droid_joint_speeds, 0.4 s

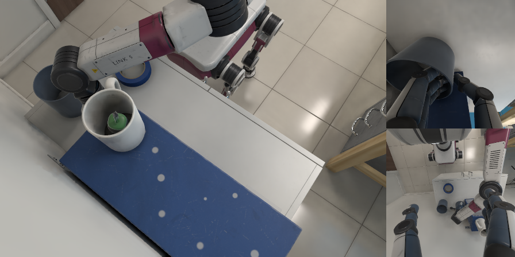R joints 169 -7 63 50 -16 -114 -34, 386 55 584, 0 0 -100, 0 100 0, 126, tips 0 -75 145, 23 74 147, 0 74 147, -23 74 147. L joints 104 7 66 50 -88 -83 31, 710 151 68, 7 30 -95, -98 22 -1, 0, tips 0 12 144, 23 -8 147, 0 -4 145, -23 -10 146. Torso joints 171. Camera 774 461 776, -25 -21 -95, -60 80 -2

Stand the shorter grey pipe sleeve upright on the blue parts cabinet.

[0.01, 0.00, 0.00, -0.01, 0.00, -0.01, 0.00, 0.00, 0.000, 0.000, 0.000, 0.000, 0.000, 0.000, 0.000, 0.000, 0.000, 0.000, 0.000, 0.000, 0.29, 0.23, 0.09, 0.69, 0.01, -0.14, 0.15, 1.00, 0.000, -0.003, -0.003, 0.000, 0.002, 0.000, 0.000, 0.005, -0.003, 0.000, 0.003, -0.001, -0.003]
